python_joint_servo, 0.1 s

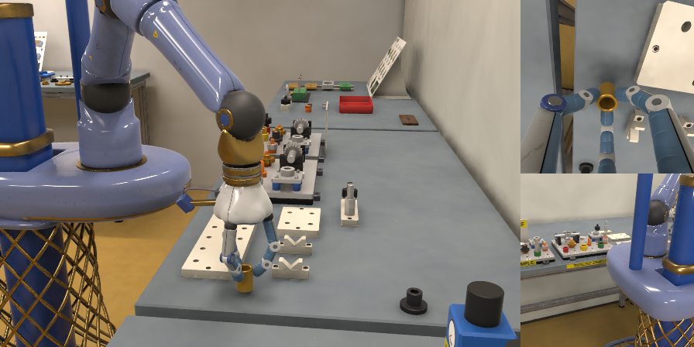R joints 60 47 23 86 -21 50 -101, 435 -377 29, 1 0 -100, 34 94 0, 22, tips 0 -19 146, 17 10 146, -17 9 146. Torso joints 531. Base. Camera 578 -1182 446, -14 94 -30, 99 14 -1
arm.servo_j([1.055, 0.825, 0.398, 1.508, -0.372, 0.879, -1.759])
arm.gripper.move(0.022)
arm.move_thumb(0.000, -0.019, 0.146)
arm.move_index(0.017, 0.010, 0.146)
arm.move_middle(-0.017, 0.009, 0.146)
torso.move(0.531)
base.move(0.000, 0.000, 0.000)

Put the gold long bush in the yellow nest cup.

arm.servo_j([1.052, 0.807, 0.401, 1.493, -0.367, 0.920, -1.763])
arm.gripper.move(0.007)
arm.move_thumb(0.000, -0.009, 0.142)
arm.move_index(0.002, 0.001, 0.139)
arm.move_middle(-0.003, 0.002, 0.139)
